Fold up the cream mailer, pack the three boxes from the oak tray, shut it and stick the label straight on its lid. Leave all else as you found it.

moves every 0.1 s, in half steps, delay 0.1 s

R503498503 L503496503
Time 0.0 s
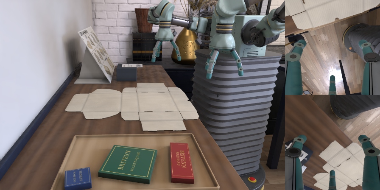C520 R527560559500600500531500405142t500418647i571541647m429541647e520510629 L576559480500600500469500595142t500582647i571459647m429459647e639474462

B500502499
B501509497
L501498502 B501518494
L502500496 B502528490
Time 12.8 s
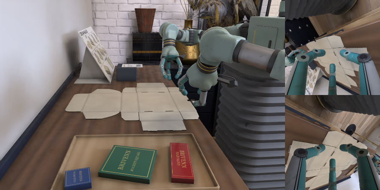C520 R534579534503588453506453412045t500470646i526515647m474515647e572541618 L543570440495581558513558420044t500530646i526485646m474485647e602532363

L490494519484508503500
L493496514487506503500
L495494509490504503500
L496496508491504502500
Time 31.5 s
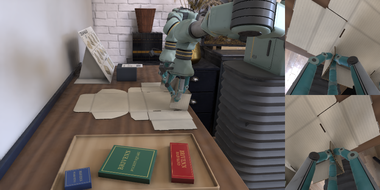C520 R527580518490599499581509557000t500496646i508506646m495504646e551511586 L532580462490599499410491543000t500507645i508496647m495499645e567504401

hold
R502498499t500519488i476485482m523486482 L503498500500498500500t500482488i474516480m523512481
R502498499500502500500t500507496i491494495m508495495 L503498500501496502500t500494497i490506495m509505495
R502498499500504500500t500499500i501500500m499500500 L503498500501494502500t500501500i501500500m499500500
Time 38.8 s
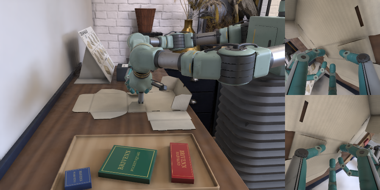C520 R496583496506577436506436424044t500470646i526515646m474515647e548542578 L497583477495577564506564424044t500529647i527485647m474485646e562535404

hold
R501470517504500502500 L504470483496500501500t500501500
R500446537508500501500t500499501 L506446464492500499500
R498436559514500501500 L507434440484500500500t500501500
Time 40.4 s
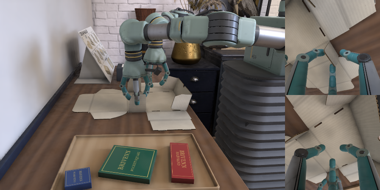C520 R513577494500600500557501418045t500470647i526515646m474515647e544513558 L495579458506599510508509401045t500531647i527485647m474485646e556515423

R513518478
hold
hold
L504498502
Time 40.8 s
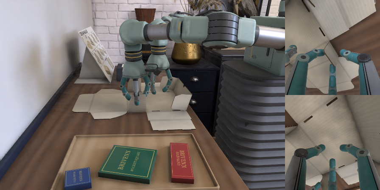C520 R515581489500600500557500418045t500470647i526515646m474515647e543516554 L494579458506599510508509401045t500531647i527485647m474485646e556515423

hold
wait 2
L506498501
hold
L506498501
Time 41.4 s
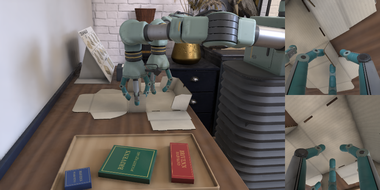C520 R515581489500600500557500418045t500470647i526515646m474515647e543516554 L495580458506599510508509401045t500531647i527485647m474485646e556515423

hold
hold
R503514495t500492500i507504500m492505500 Lt500495500i495503500m504502500
R503532487t500484500i515508500m485509500
R503546482t500476500i521512500m479512500 Lt500495500i495503500m504502500
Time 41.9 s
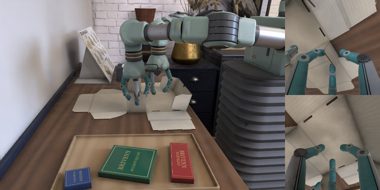C520 R515582489500600500557500418051t500466647i529517646m471517647e543517554 L495580458506599510508509401041t500529647i525486647m475486646e556515423

R503546482i517510500m483510500 Lt500495500i495503500m504502500
R504538489i511506500 Lt500495500i495503500m504502500
R503526495500498500500 Lt500495500i495503500m504502500
R503518500 Lt500495500i495503500m504502500
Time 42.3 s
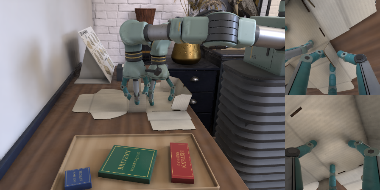C520 R515590486500600500557500418094t500445647i547527647m453527647e543522551 L495580458506599510508509401029t500522647i519489647m479488646e556515423

R503522503 Lt500495500i495503500m504502500
R503522503m498502500 Lt500495500i495503499m504502500
R503522503t500499500 Lt500495500i494503499m504502500
Ri502501501m497502500 Lt500495500i495503500m504502500
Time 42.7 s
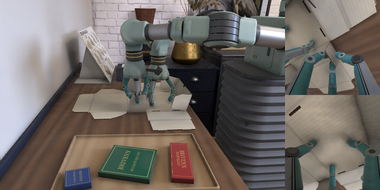C520 R515590486500600499557499418094t500445647i548528646m453527646e543523550 L495579458506599510508509401017t500516647i514493647m484491646e556515423

Rt500499500m497503501 Lt500495500i496502500m504502500
Lt500495500i496502500m504503500
Rm496503501 Lt500495500i495503500m504503500
Lt500500499m504503500
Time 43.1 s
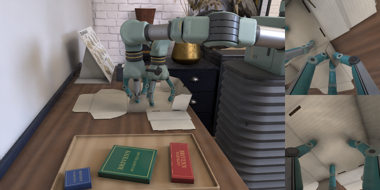C520 R515590486500600499557499418094t500445647i548527646m453527646e543523550 L495579458506599510508509401008t500511647i509494647m488493647e555515423

Rt500498500i503502502m496504501 Lt500501499i494504499m505503500
Rm495504501 Lm505503500
Lm505503500
Lt500495498i493505496m506503497
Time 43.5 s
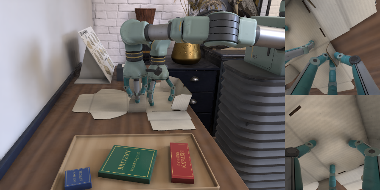C520 R515590486500600499557499418094t500444647i548528646m453527646e543523550 L495579458506599510508509401003t500513647i506496648m492496647e555515423

Rm494504501 Lt500485492i481511486m518510487
Rm494505501 Lt500476485i471517474m527515475
Ri504502501 L500498500t500474483i468518470m530517472
Rm493505501
Ri504502501 Lm529516474
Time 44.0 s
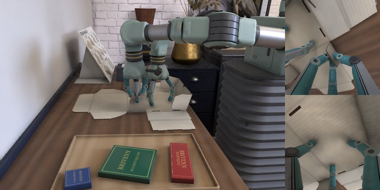C520 R515590486501600499557499418095t500444647i548528647m453527647e543523551 L495580458506599510508509401000t500510646i505498646m495498646e555515423

hold
Rm492505500
hold
Ri505502501m491506500
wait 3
Rm491505500
Ri506502501
hold
L505494496498500507500
Rt500500501i506503501 L513490494497500521500
